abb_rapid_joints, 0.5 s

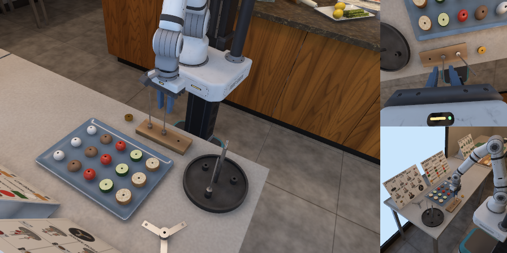R joints -22 16 132 0 32 22, 407 140 150, 0 0 -100, 0 -100 0, 26. Torso joints 522. Base. Camera 931 534 708, -63 -35 -70, -57 82 10
MoveAbsJ [-22.0,15.8,132.2,0.0,31.9,22.1], vmax, fine, tool0;
g_MoveTo 25.7;
Set_torso [522.4];
Set_base [0.0,0.0,0.0];

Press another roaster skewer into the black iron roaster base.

MoveAbsJ [-22.1,16.3,132.2,-0.1,31.3,22.2], vmax, fine, tool0;
Set_base [0.2,0.0,0.0];
